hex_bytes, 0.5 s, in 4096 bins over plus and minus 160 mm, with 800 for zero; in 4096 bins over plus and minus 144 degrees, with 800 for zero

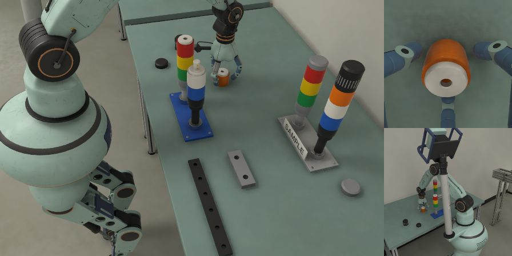R 113 776 986, 0 100 0, 51 0 86, 63, tips 0 -40 146, 34 20 146, -34 20 146. Base. Camera 804, 1 73 69, 100 -1 0

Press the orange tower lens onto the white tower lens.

800800800800800800AAD80086480279B7CA80185C7D1800800800800
